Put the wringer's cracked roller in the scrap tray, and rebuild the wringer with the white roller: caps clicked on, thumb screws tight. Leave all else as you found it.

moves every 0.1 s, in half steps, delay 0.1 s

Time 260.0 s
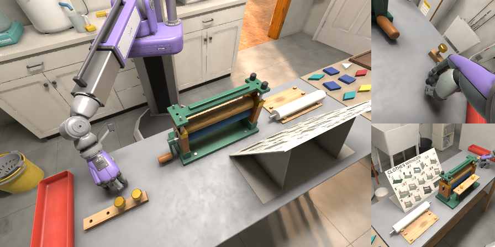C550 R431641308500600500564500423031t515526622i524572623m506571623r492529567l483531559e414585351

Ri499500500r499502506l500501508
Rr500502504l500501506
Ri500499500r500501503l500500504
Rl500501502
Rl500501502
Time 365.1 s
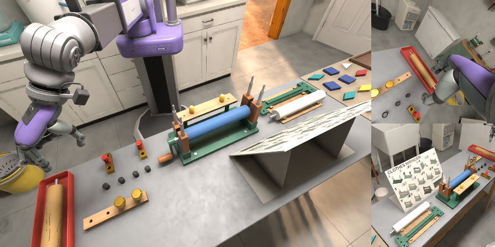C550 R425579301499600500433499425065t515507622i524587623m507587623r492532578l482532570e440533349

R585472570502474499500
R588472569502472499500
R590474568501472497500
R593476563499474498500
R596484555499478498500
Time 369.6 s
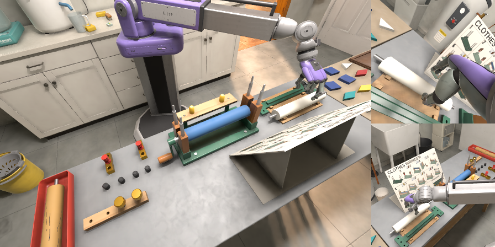C550 R618623389500600500543500410065t515507622i524587623m507587623r492532578l482532570e580571423

R498526501
R498522501
R498518501
R498516501
R498516501
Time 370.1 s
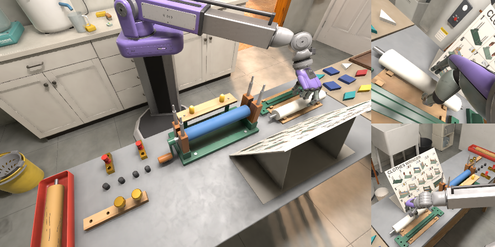C550 R619630390500600500543500410065t515507622i524587623m507587623r492532578l482532570e580576423

R498518501
R496516500
R496516500
R496514500
R497514499
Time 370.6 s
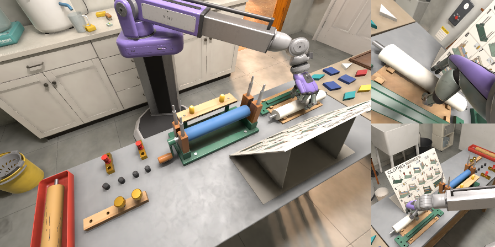C550 R618635390500600500543500410065t515507622i524587623m507587623r492532578l482532570e580580423

hold
hold
hold
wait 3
R497500499
hold
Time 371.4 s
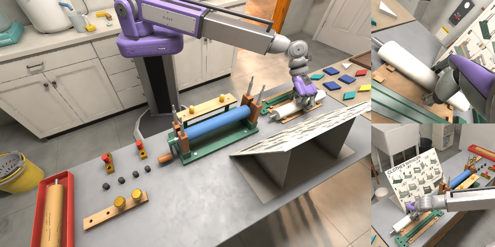C550 R618636389500600500543500410065t515507622i524587623m507587623r492532578l482532570e580581422

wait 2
R497496499500498500500t500503500m500496500
R497496497t500506500i500496500m500493500
Rt500509500i500493500m500490500
Rt500510500i500491500m500490500
Ri500491500m500489500
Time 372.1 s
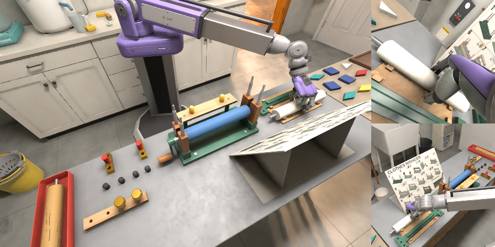C550 R618636389500600500544500410054t515513622i524583623m507581623r492532578l482532570e579582422

Rt500505500i500491500m500501500
Rt500495500i500503500m500499500
Rt501511497i499497499m499491497r500499498l501500499
Rt502527492i498487498m499482495r500499496l501499497
Rt503536487i498480497m499477492l502499496
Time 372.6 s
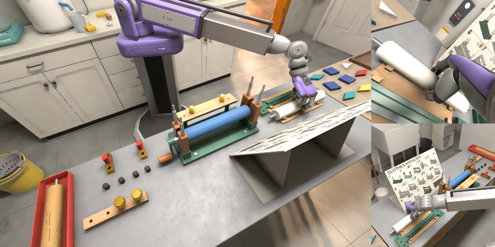C550 R618636389500600500544500410043t515519622i523577623m506577623r492531577l482532570e579582422

Rr500499496l502499496
Rt504538485i498478496m499473491r500499496l502500496
Rr500499496l501499496
Rt504538484r500499496l501499496
Rr500499496l500500497
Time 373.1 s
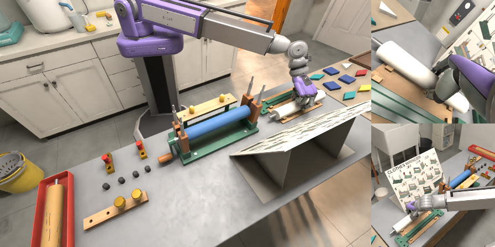C550 R618636389500600500544500410041t515519622i523576623m506575623r492530572l484530563e579581422

Rr500499496l500500498
Rr500499496l500500498
R498490501r500499496l501501498
R497482499
R497470499r500500497l500501499
R497462499
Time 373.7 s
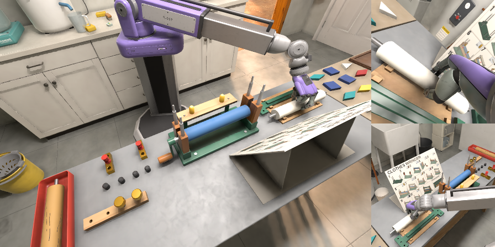C550 R618634389500600500544500410041t516519622i523575623m506574623r492528566l484531557e579580422

R498458501
R498454501t503540483i499480496m500476491r499501498
R499442503
R497430503
R496420506
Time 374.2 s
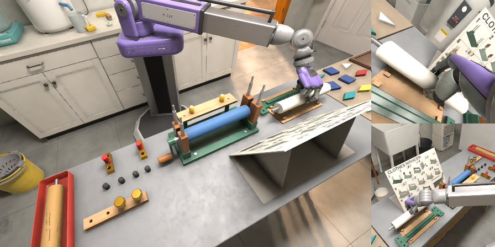C550 R618624389500600500544500410041t516519622i524575623m507575623r492529564l483531557e579572422

R497412508
R496408506
R493408503
R493410505
R495414508
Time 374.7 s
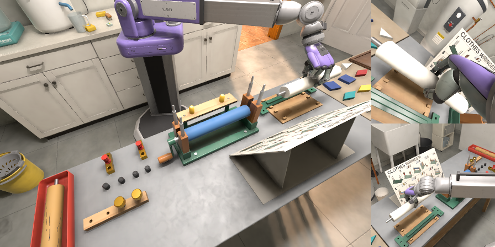C550 R617603390500600500544500410041t516519622i524575623m507575624r492529564l483531557e578555423

R493412509
R490412506
R490406506
R487404505500502500500
R471416496
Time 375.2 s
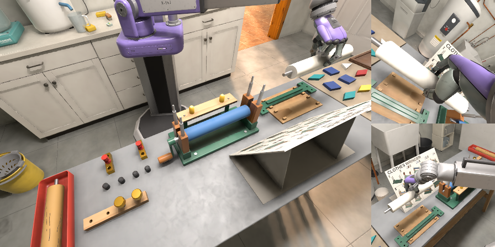C550 R615582391500600500543500410041t516519622i524575623m507575623r492529564l483531557e576536424

R451434484
R429456471
R417476463
R410490460
R410494460
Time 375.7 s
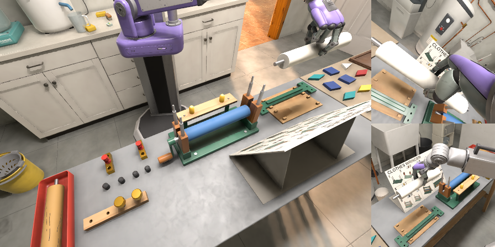C550 R600571385500600500543500410041t516519622i524575623m507575623r492529564l483531557e564525421

R411496463500500500500
R410496466
R411496468
R412494465
R411492463
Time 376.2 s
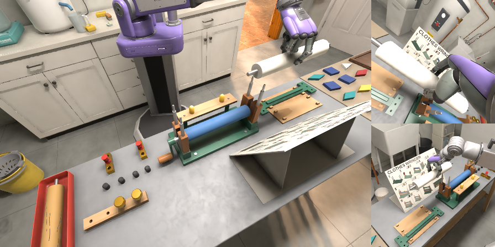C550 R577572376500600500543500410041t516519622i524575623m507574623r492529564l483531557e542526413

R411492463
R411494463
R409494464
R410494466
R409494464
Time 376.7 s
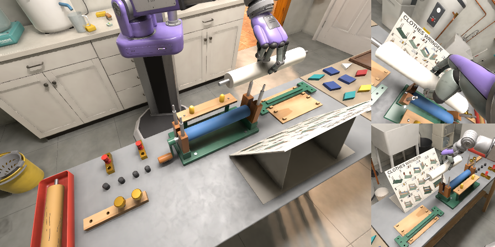C550 R554572366500600500543500410041t516519622i524575623m507574623r492529564l483531557e522527406

R409494464
R409494464t502540483m498475490r500500498l501500500
R408494467
R413494469
R425494473
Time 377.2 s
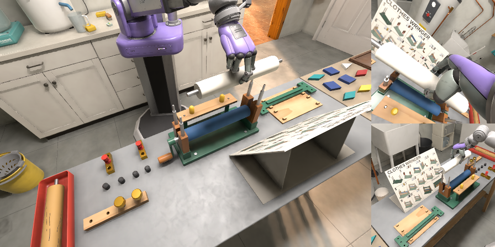C550 R529572355501600500543500410040t514519622i523575623m506575623r492529564l483531556e498528398

R443498479
R465506488
R483512496
R496506501
hold
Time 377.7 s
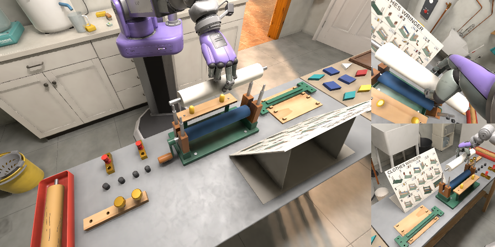C550 R521575352500600500543500410040t514519622i523575623m506575623r492529564l483531556e492530396

hold
Rt505540483i499481496
hold
hold
hold
R497494503
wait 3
R499500503
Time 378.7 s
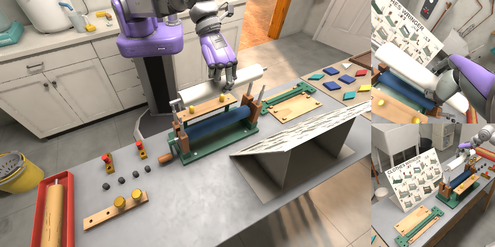C550 R521575352500600500543500410040t514519622i524574623m506574623r492529564l483531556e492530396

R499508503
R499516503500502500500
R499520503
R499524503
R496526501
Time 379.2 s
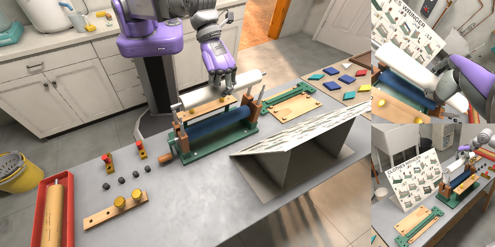C550 R522580352500600500542500409040t514519622i524574623m506574623r492529564l483531556e492534397

R496530501
R494536502
R496536501
R496538501
R499536503
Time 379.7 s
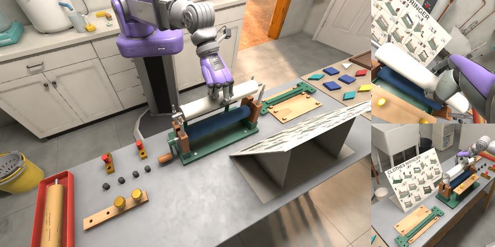C550 R521591352500600500542500409040t514519622i524574623m506574623r492529564l483531556e492542397

R497536503
R497526503t506540483i498481496
R496518501
R498510501
R497508503
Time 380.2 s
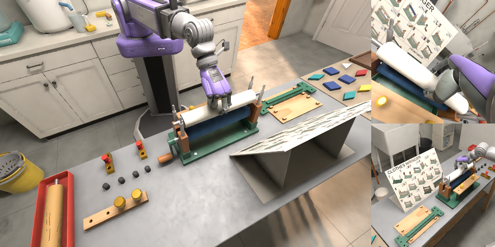C550 R521600352500600500542500409040t516519622i524574623m506574623r492529564l483531556e492550397

R497506503
R499502503
R498498501
hold
hold
